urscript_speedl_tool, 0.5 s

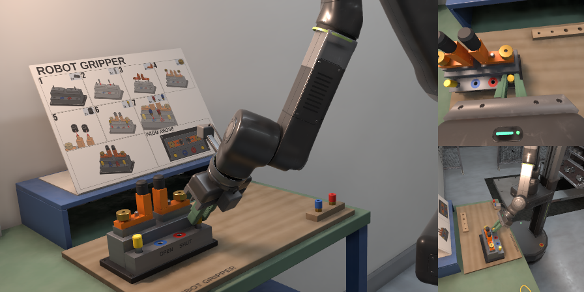R -61 366 924, -44 76 47, 74 0 68, 14. Base. Camera 1308, -2 25 97, 100 6 0

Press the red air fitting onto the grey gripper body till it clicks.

speedl(in_tool([-0.001, 0.000, 0.000, 0.01, 0.00, 0.00]), a=5)
rq_move(187)
set_base([0.000, 0.000, 0.000])
